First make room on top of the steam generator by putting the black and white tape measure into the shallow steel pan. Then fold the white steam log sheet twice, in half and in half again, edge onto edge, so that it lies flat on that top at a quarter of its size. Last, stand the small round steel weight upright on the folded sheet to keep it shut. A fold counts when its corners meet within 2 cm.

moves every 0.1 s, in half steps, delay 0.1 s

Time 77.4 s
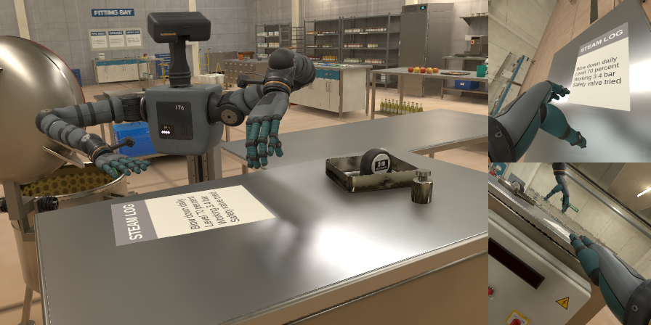C516 R423601521541581457551441437030t555604575i527644596m505654602r483645597l461621588e341567600 L504566477510598485559506580096t515511623i521398625m504395626r487396622l473400605e536529565

R507566498e515568499 L420514481497534495500
R504548499e515550499 L418514481496536494500
R502528501e508530501 L416514480495536496500
Re504512499 L416514480497534497500
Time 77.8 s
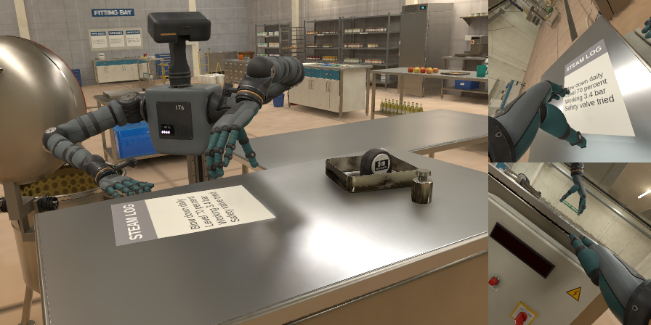C516 R424613520541581457550441437030t555604575i527644596m505654602r483645597l461621588e344579601 L484570471509597480581505559096t515511623i521398625m504395626r487396622l473400605e527528555

R499500504 L418514481497534495500
L418514481496532494500
L429512485495526496500
L449508489496520499500
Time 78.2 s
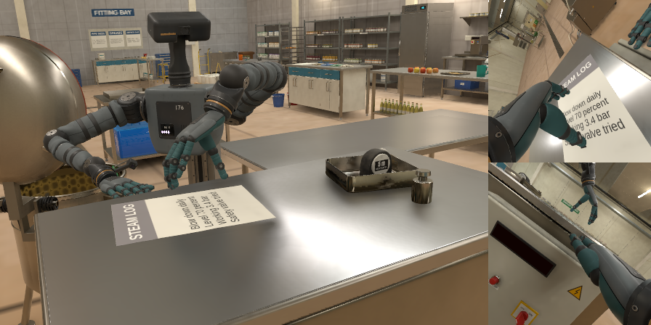C516 R424613520541581457550441437030t555604575i527644596m505654602r483645597l461621588e344579601 L469572466508597476591503541096t515511623i521398625m504395626r487396622l473400605e514531546

L472504497498512499500
hold
hold
hold
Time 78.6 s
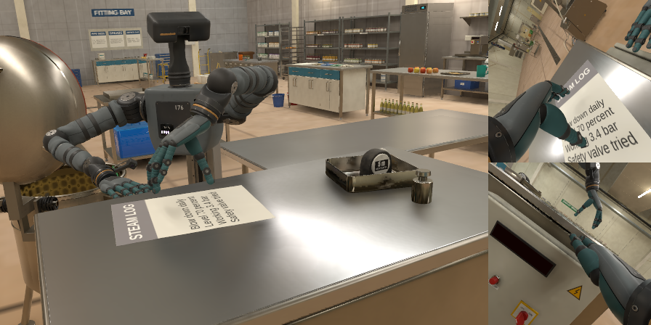C516 R424613520541581457550441437030t555604575i527644596m505654602r483645597l461621588e344579601 L465573465507597475593502536096t515511623i521398625m504395626r487396622l473400605e510532544

hold
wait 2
R500498506 L501498504
hold
hold
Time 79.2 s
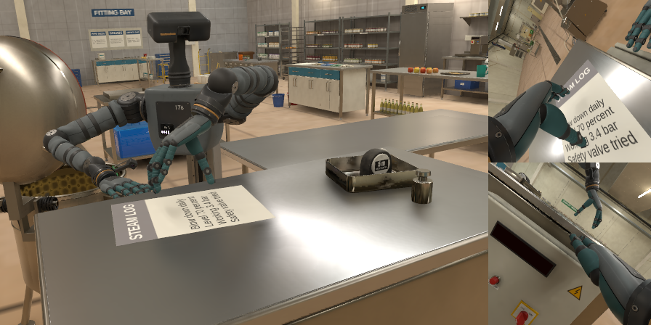C516 R424613520541581457550441437030t555604575i527644596m505654602r483645597l461621588e344579601 L465573465507597475593503536096t515511623i521398625m504395626r487396622l473400605e511532544

L499502504
L499514504
R499500502 L501528504
L501534504
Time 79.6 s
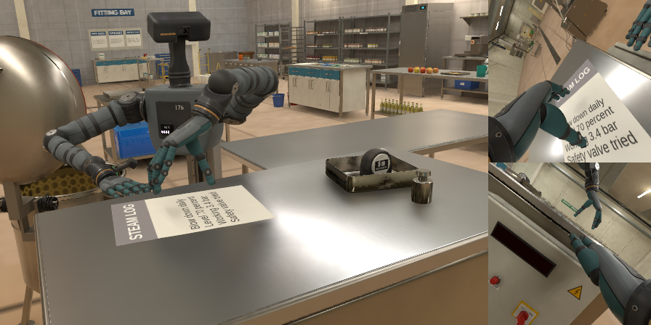C516 R424613520541581457550441437030t555604575i527644596m505654602r483645597l461621588e344579601 L465575465507597475593503536096t515511623i521398625m504395626r487396622l473400605e511533544

L501532504
L501526504
L500522506
L498512506500500500500
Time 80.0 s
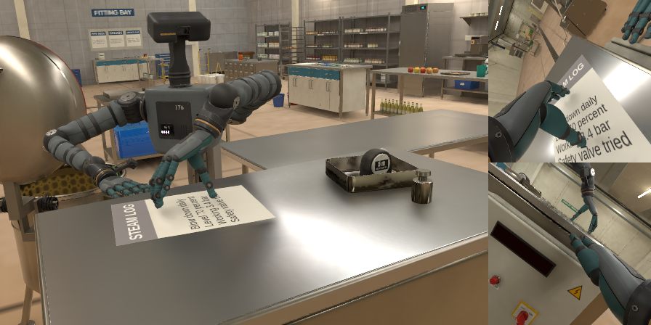C516 R424613520541581457550441437030t555604575i527644596m505654602r483645597l461621588e344579601 L465582465507597475593503536096t515511623i521398625m504395626r487396622l473400605e513535544

hold
hold
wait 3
L499500504
L499504504
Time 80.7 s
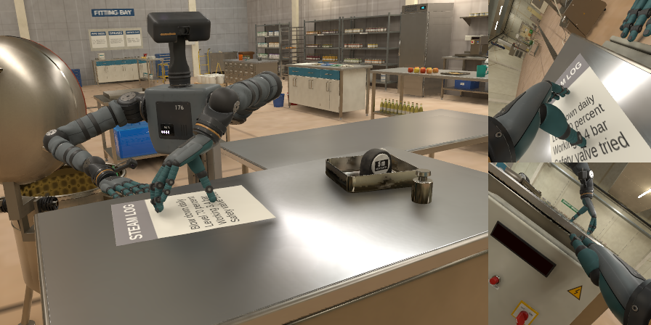C516 R424613520541581457550441437030t555604575i527644596m505654602r483645597l461621588e344579601 L465583465507597475593502536096t515511623i521398625m504395626r487396622l473400605e513535543

L501504504
L501502503
hold
hold
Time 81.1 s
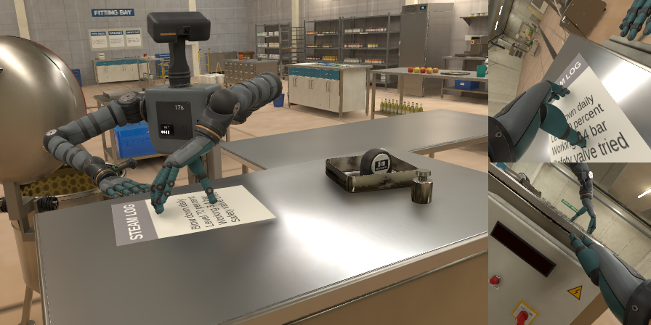C516 R424613520541581457550441437030t555604575i527644596m505654602r483645597l461621588e344579601 L466584465507597475593503536096t515511623i521397625m504395626r487396622l473400605e513536543

Li500498499
Li500497499
hold
L499502504
Lt501499500
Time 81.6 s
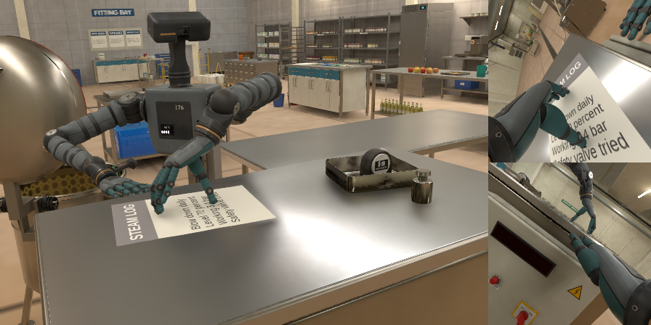C516 R424613520541581457550441437030t555604575i527644596m505654602r483645597l461621588e344579601 L465584465507597475593502536096t515511623i521395625m504395626r487396622l473400605e512536543

L501502504i500501500
hold
L501502504
hold
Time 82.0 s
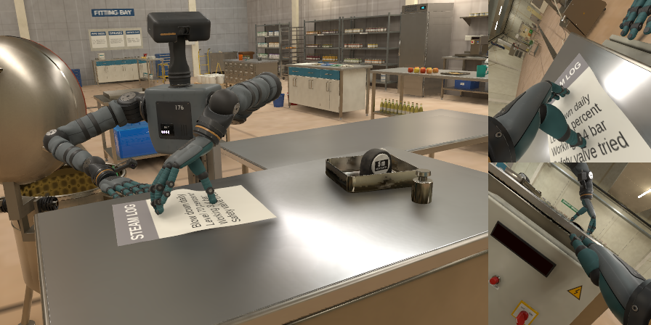C516 R424613520541581457550441437030t555604575i527644596m505654602r483645597l461621588e344579601 L465584465507597475593503536096t515511623i521398625m504395626r487396622l473400605e513536543

hold
L504504525500494500500t501498500i501497499
L507504549500486500500i501496499
L510504565500482500500t502498500
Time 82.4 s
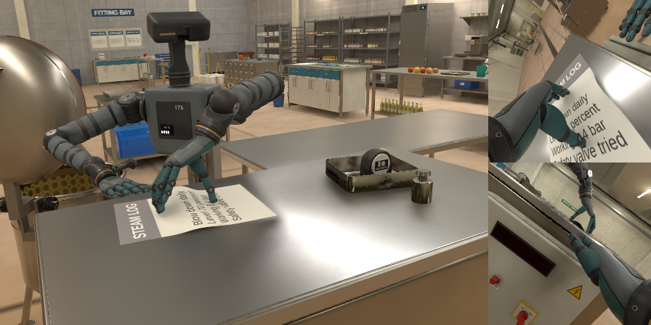C516 R424613520541581457550441437030t555604575i527644596m505654602r483645597l461621588e344579601 L466584469508596475591503541096t514510623i521397625m504395626r487396622l473400605e517533546

L510504571502482501500i501497499
L510504571502480501500t503497501
L510504571502480501500t504497501i500501500
L510504571502480501500t505497501
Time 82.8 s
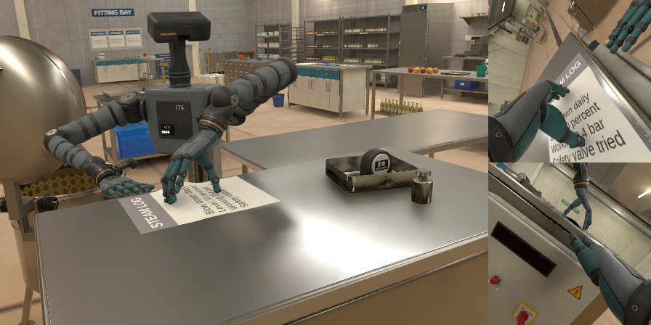C516 R424613520541581457550441437030t555604575i527644596m505654602r483645597l461621588e344579601 L468584483512596476584503553096t513508623i521395625m504395626r487396622l473400604e526526556

L510504569502480501500
L510504558500482500500t505499501
L508504545500486500500t505499501
L504506527t505500500i500496498
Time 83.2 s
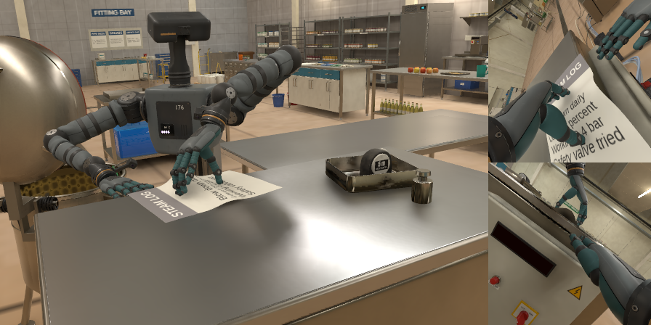C516 R424613520541581457550441437030t555604575i527644596m505654602r483645597l461621588e344579601 L470584495515596478577503564094t515507624i521399626m504395626r487396622l473400604e529519565

Lt505500500i500495498
Li500494498
Li501494498
Li501494498
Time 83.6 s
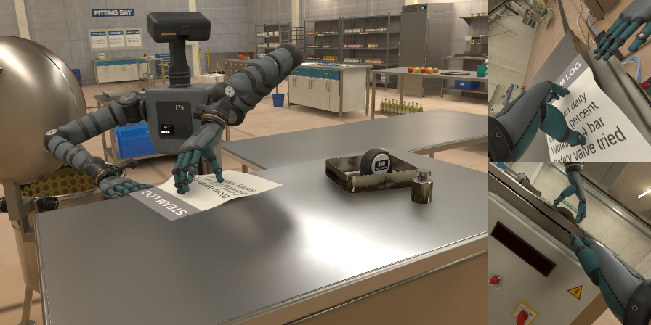C516 R424613520541581457550441437030t555604575i527644596m505654602r483645597l461621588e344579601 L470584496515596478577503564096t515507624i521396625m504395626r487396622l473400604e529519565

Li500498499
Lt505500500i500501500
hold
Lt505500500
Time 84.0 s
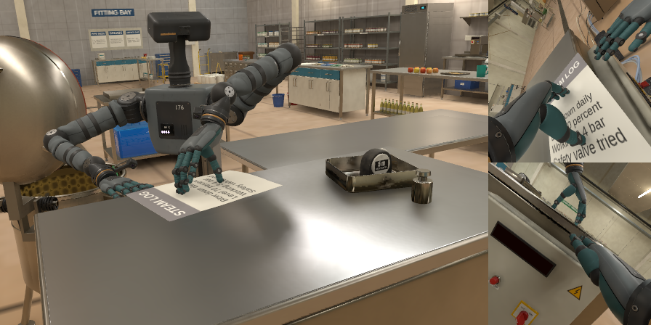C516 R424613520541581457550441437030t555604575i527644596m505654602r483645597l461621588e344579601 L470584496515596478577502564096t516508623i521398625m504395626r487396622l473399604e529519565

Lt505499500
Li500497499
Li500496499
hold
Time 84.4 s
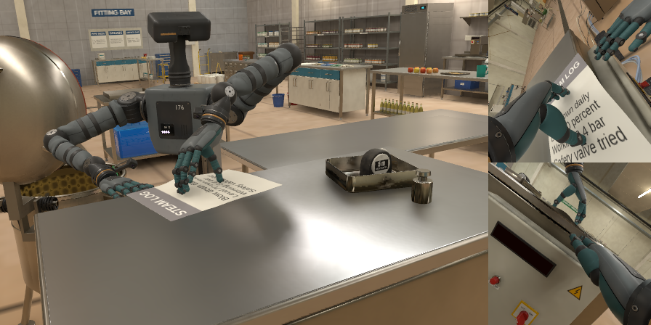C516 R424613520541581457550441437030t555604575i527644596m505654602r483645597l461621588e344579601 L470584496515596478577503564096t516507623i521397625m504395626r487396622l473399604e529519565

Li500496499
Li500499500
L501504504i500501500
Lt504499500
hold
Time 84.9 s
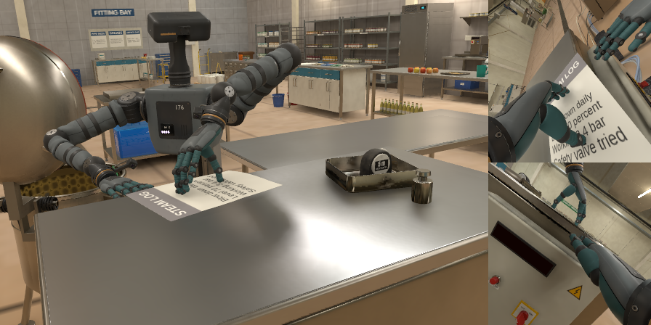C516 R424613520541581457550441437030t555604575i527644596m505654602r483645597l461621588e344579601 L470584496515596478577502564096t516508623i521395624m504395626r487396622l473399604e529519565

hold
hold
hold
Lt503499500
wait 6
Lt503499501
hold
hold
hold
hold
R520500511500490500500 L502486501501500503500
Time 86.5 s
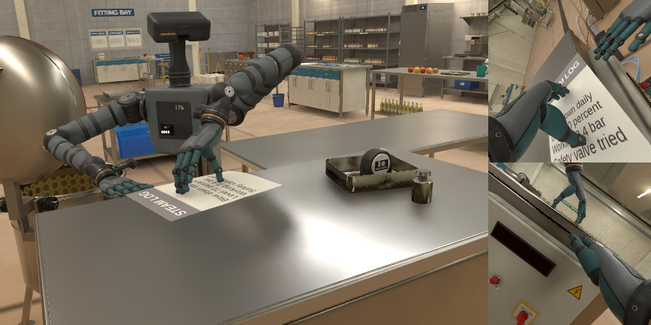C516 R424613520541581457550441437030t555604575i527644596m505654602r483645597l461621588e344579601 L470584496515596478577502564096t516508623i521396624m504395626r487396622l473398604e529519565

R540500520500480500500 L508470494505502504500t502499500
R549498525500476500500 L520468477511504510500t499501501
R554498527500474500500 L532480460518508515500t497503500
R554498520500478500500 L540490450523510518500t497503500
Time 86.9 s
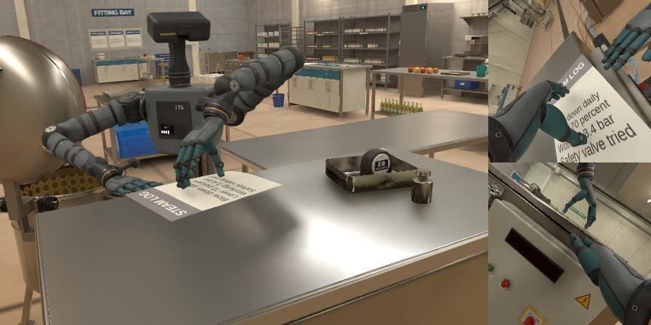C516 R432612524546581463559441445030t555604575i527644596m505654602r483645597l461621588e346573595 L473579492510598485578502563096t517508624i521396624m504395626r487396622l473398604e531525562

R549496512500484500500 L541496448525510519500
R540494505500490500500 L537498453523510518500
R533494503 L533498458520510517500
R529492501500498500500 L529504465516508514500
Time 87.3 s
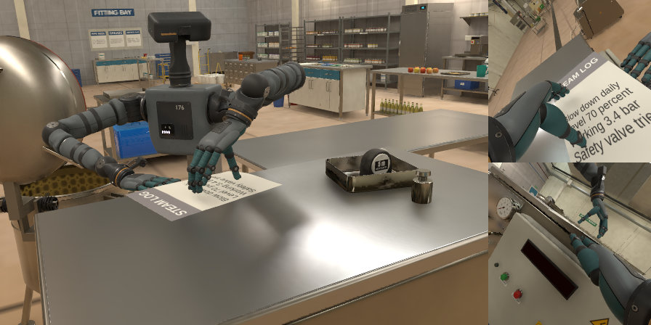C516 R443612526550581469565441452030t555604575i527644596m505654602r483645597l461621588e350572588 L482579481495600504582502557096t515510624i521396624m504395626r487396622l472398604e526533552

R530494500 L525514470515506511500
R522494497 L517522480510504508500
L506528494
R501498504 L499522504
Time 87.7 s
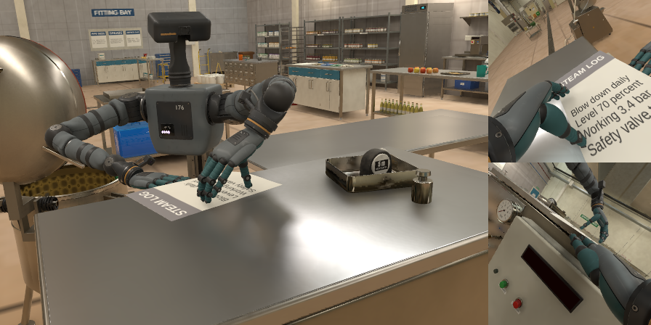C516 R449611525550581469565442452030t555604575i527644596m505654602r483645597l461621588e353573586 L486583475487598514585503553096t515510624i521396624m504395626r487396622l472398604e519540545

hold
hold
Lm500501500
hold
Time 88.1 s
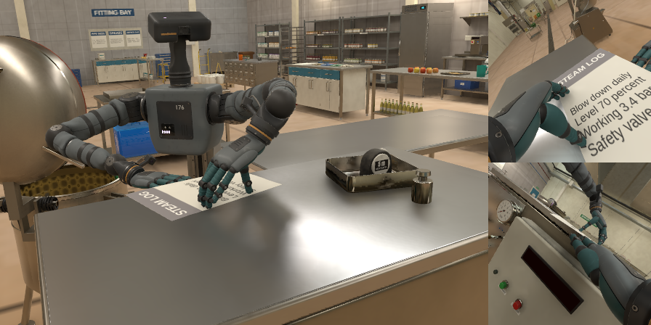C516 R449611525550581469565441452030t555604575i527644596m505654602r483645597l461621588e353573586 L486584475487598513585504553096t515511624i521396624m504395625r487396622l472398604e519540545

hold
R499482502502500501500
R497460503 Lm500501500
R497448501503500503500
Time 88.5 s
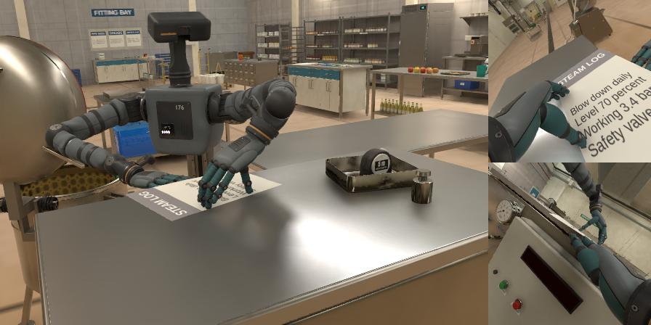C516 R449608525550581470565442451030t555604575i527644596m505654602r483645597l461621588e353568585 L486584475487598513585504553096t515511623i521396624m504395625r487396622l472398604e519540545

R498442499504500506500
R503440497504500506500
R506440494504500506500 Lt500498501
R508442488504498506500 Lm499501501
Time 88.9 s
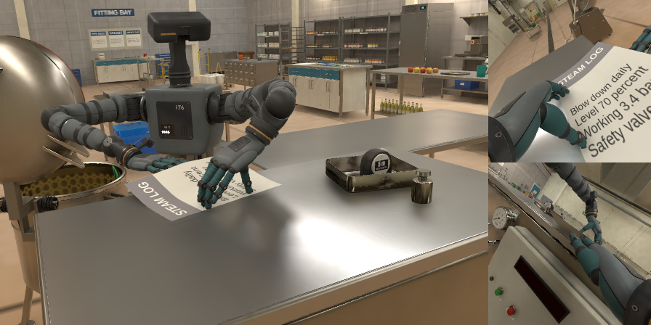C516 R449595524547584473567446450030t555604575i527644596m505654602r483645597l461621588e355550582 L486584475487598513585504553096t515511623i521396624m504395625r487396622l472398604e519540545

R512444483503498505500
R516446478501500504500
R520452473
R525458468
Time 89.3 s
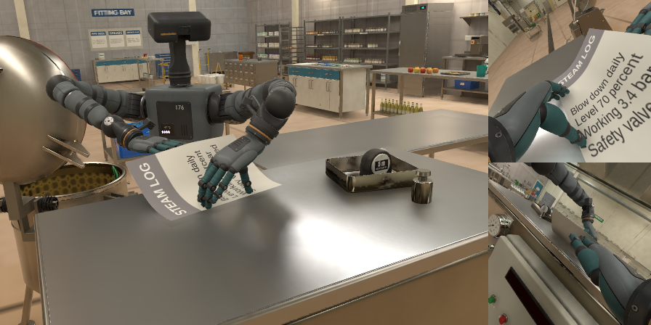C516 R452583519544586474570450449030t555604575i527644596m505654602r483645597l461621588e368528581 L486584475487598513585504553096t515511623i521396624m504395625r487396622l472398604e519540545

R528462467500500500500
R529474463
R533486458e558500477
R533502458e546524469
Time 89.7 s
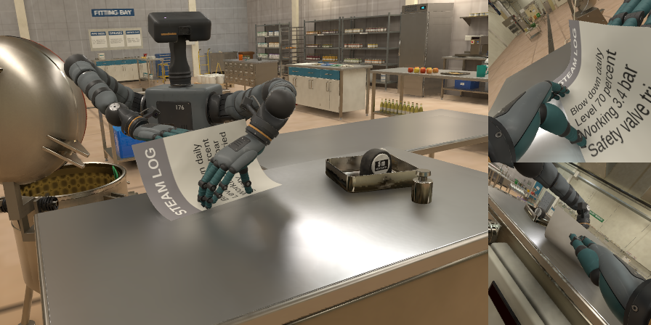C516 R459577511544586475570450449030t555604575i527644596m505654602r483645597l461621588e383521579 L486584475487598513585504553096t515511623i521396624m504395625r487396622l472398604e519540545

R531516460e543532466 Lm500502500
R527530465500500500500e539540467
R523540470501500503500e532548469
R515542480501502503500e520546473
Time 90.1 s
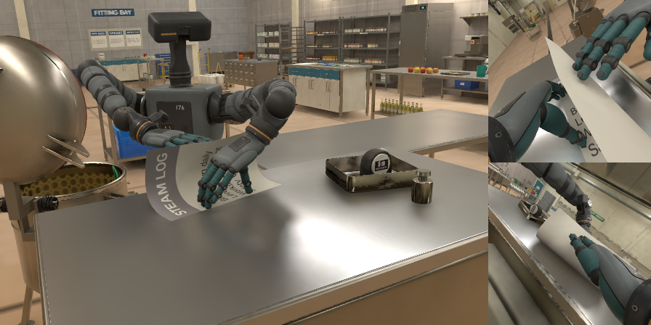C516 R466582501543587476571451449030t555604575i527644596m505654602r483645597l461621588e391528572 L486584475487598513585504553096t515511623i521396624m504396625r487396622l472398604e519540545

R508536490e509540480
R503522499e504528487 Lt500498500
R499508502500500500500e504514493 Lm499502501
hold
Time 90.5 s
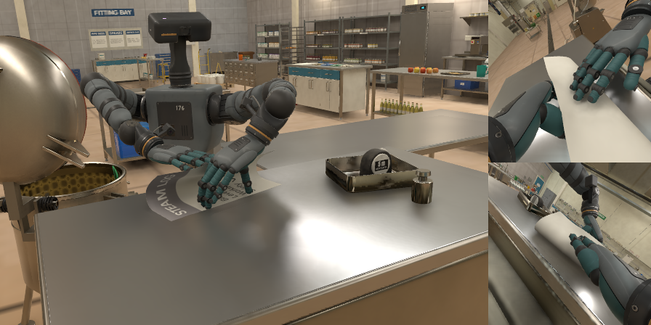C516 R468588499542587476571452448030t555604575i527644596m505654602r483645597l461621588e391534570 L486584475487598513585504553096t515511623i521396624m504396625r487396622l472398604e519540545

hold
hold
Lt499499501
hold
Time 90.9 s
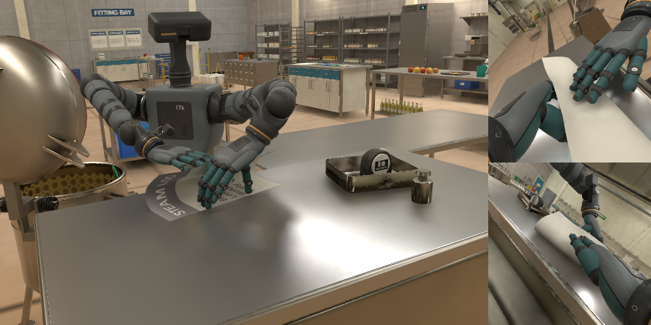C516 R468588499542588476571452448030t555604575i527644596m505654602r483645597l461621588e391534570 L486584475487598513585504553096t515510623i521396624m504396625r487396622l472398604e519540545

R496498505
Lt499500500m499501501
hold
hold
R503504505499496502500
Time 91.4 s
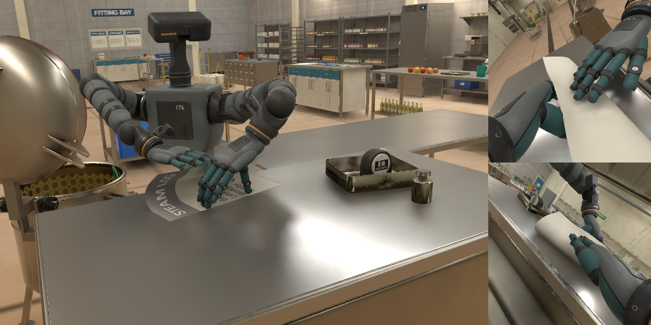C516 R467588499542588476571452448030t555604575i527644596m505654602r483645597l461621588e391533570 L486584475487598513585504553096t515510624i521396624m504396626r487396622l472398604e519540545

R504506508499492502500 L503504505
R504504508 L508490503499500497500t500501500m500501500
L515474499497500495500
L530460500491500490500
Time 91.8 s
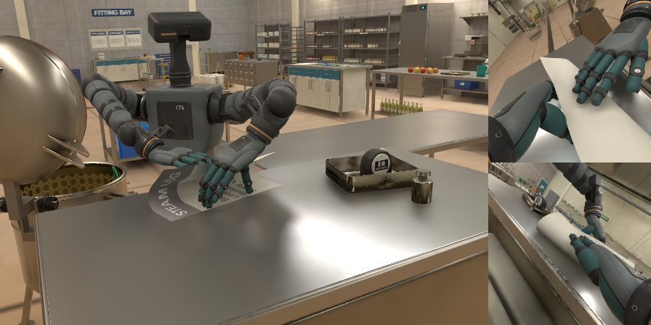C516 R468589499542588478573453451030t555604575i527644596m505654602r483645597l461621588e392534569 L488582475488598513585504553096t515510624i521396624m503397626r487396622l472398604e518539544

R498500506 L543460504486500487500m500499499
R499508504 L542470506485498489500
R501516503 L530480506488500492500
R499512502e503522491 L513490504494500494500
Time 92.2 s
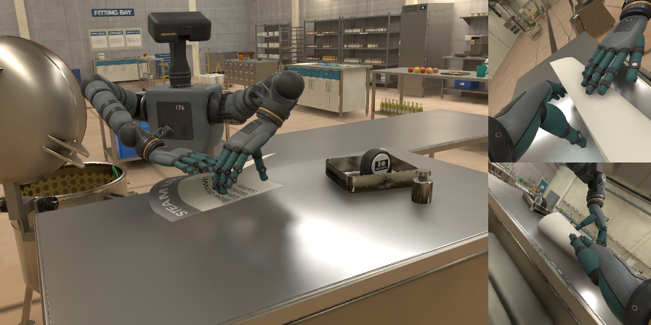C516 R468590499542588477573452451030t555604575i527644596m505654602r483645597l461621588e392535569 L496575474496600503585502553096t515510624i521396624m504396625r487396622l472398604e522536548

hold
L496498505
R498500506 L497498508
hold
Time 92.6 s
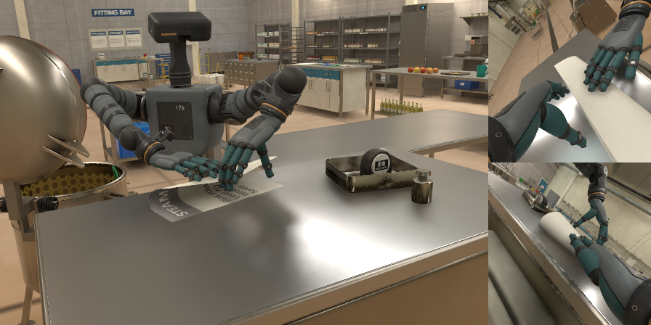C516 R468592499542588478573453451030t555604575i527644596m505654602r483645597l461621588e391537568 L498574473498600501585501553096t515511624i521396624m504396625r487396622l472398604e522535548

hold
hold
hold
R501500498
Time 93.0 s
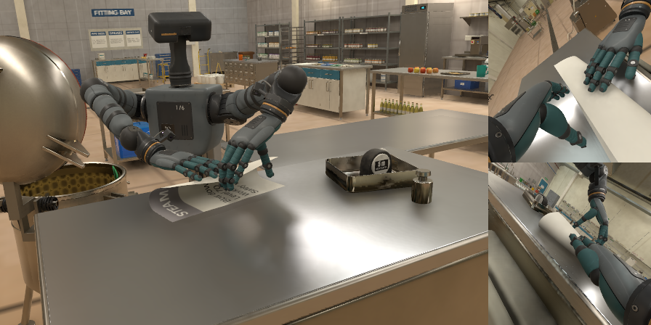C516 R469592499542588477573453451030t555604575i527644596m505654602r483645597l461621588e391537568 L498575473498600501585501553096t515511624i521396624m504396625r487396622l472398604e522535548

R502502494498502499500
R504504493
R504502493498502499500
R503500499500502500500
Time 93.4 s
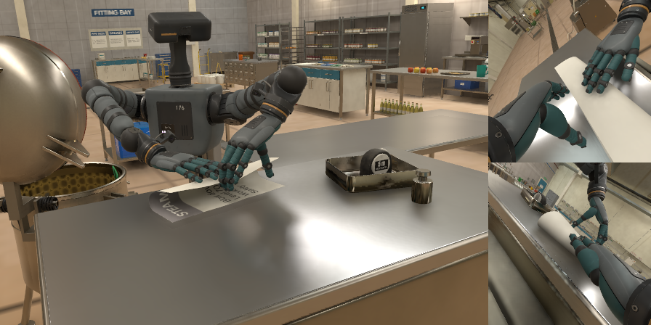C516 R470592497542588477572452450030t555604575i527644596m505654602r483645597l461621588e393538568 L498575473498600501585501553096t515511624i521396624m504396625r487396622l472398604e522535548

R499500502
hold
hold
hold
R498504499500504500500e501516496
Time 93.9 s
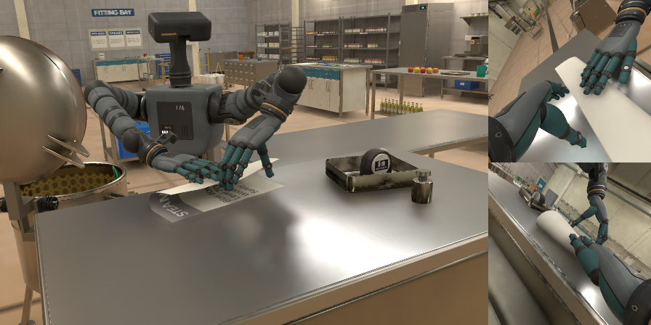C516 R470592496542588476572452450030t555604575i527644596m505654602r483645597l461621588e394538568 L498575473498600501585501553096t515511624i521396624m504396625r487396622l472398604e522535548

R499510496500508500500
R500512494499508497500
R501512496499506497500
R499516497
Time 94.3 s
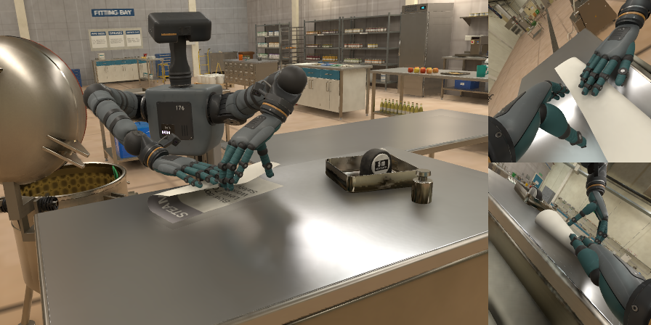C516 R470595494541587474569451446030t555604575i527644596m505654602r483645597l461621588e393542567 L498575473498600501585501553096t515511624i521396624m504396625r487396622l472398604e522535548

R499518502
R499512504498500499500
hold
hold
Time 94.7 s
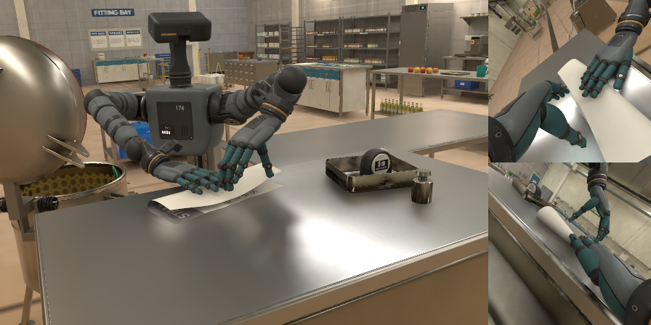C516 R471598493541587473568451446030t555604575i527644596m505654602r483645597l461621588e393545566 L498575473498600501585501553096t515511624i521396624m504396625r487396622l472398604e522535548

hold
hold
R504502501
R509504499501500498500
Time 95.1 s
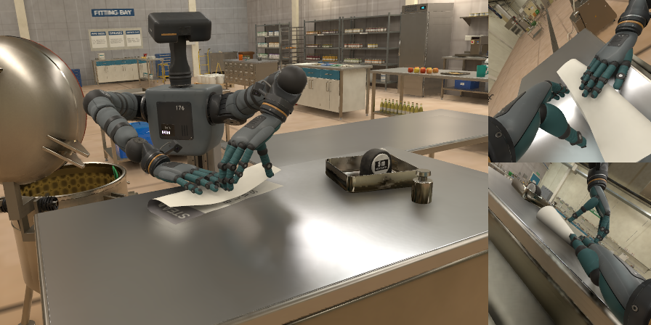C516 R471598493541587473568451446030t555604575i527644596m505654602r483645597l461621588e394545566 L498575473498600501585501553096t515511624i521396624m504396625r487396622l472398604e522535548

R508508501
R504510501
R501514503
R499514504
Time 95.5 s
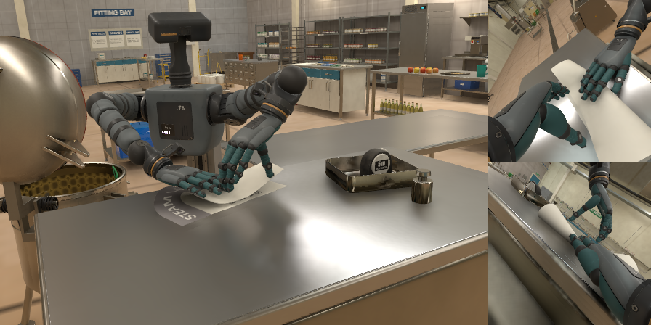C516 R473600492542587474568450446030t555604575i527644596m505654602r483645597l461621588e396548565 L498575473498600501585501553096t515511624i521396624m504396625r487396622l472398604e522535548

hold
hold
Rl499502497
Rl499502496
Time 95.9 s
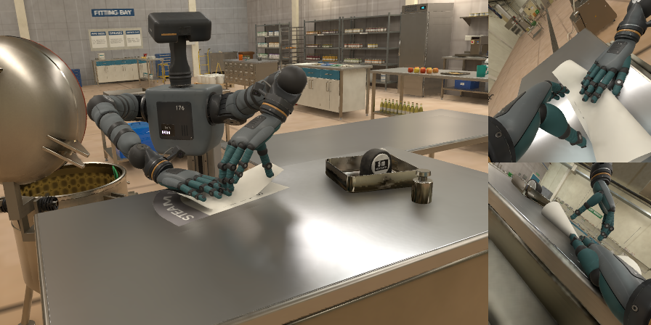C516 R473601492542587473568450446030t555604575i527644596m505654602r483645597l461621588e395549565 L498575473498600501585501553096t515511624i521396624m504396625r487396622l472398604e522535548

Rl499503495
Rl499503495
Rl500500499
R499500504
L495500503498496499500t500493501i500508501m500505500r500504500l500504502
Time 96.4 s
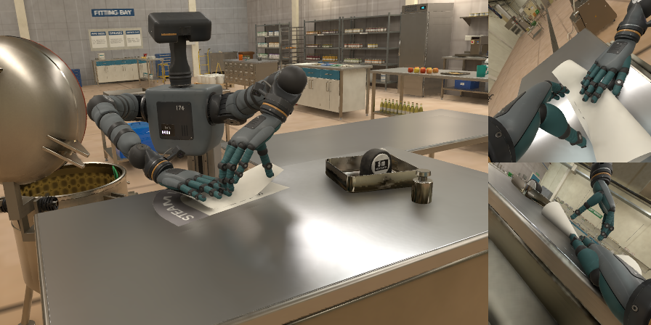C516 R473601492542587473568450446030t555604575i527644596m505654602r483645597l461621588e396549565 L498575473498600501585501553096t515511624i521396624m504396625r487396622l472398604e522535548

Rl499503496 L491504490493486496500t500487501i500514501m500511500r500509500l500508504
L489510482490476492500t500486500i500514500m500513500r500511500l500510505
Rl499503495 L486512478488474492500t500489500i500512500m500513500r500511500l500510503
R498500506l500501498 L487512481487476494500t500496500i500505500m500505500r500511500l500504501
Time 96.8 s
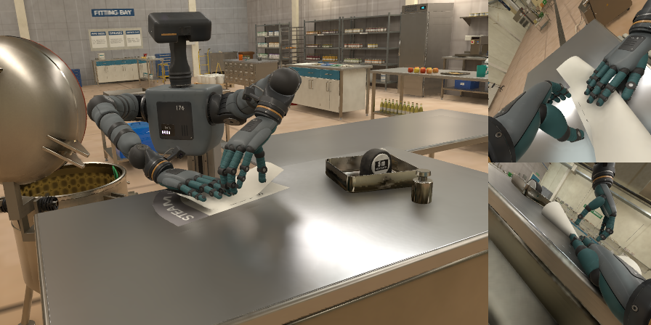C516 R473601492542587473568450446030t555604575i527644596m505654602r483645597l460622587e396549565 L495577468503600494575501566067t515495624i521413625m504411625r487409622l473411609e523534550

Rl500501497 L489516490491484495500t500495500i500504500m500505500r500504500l500504501
Rl500501497 L492520499495490496500t500495500i500502500m501500500r500504500
Rl499501496 L492520504t500499500m500501500r500501500
Rl499502494 L496520507t500498500i500502500m500501500r500502500
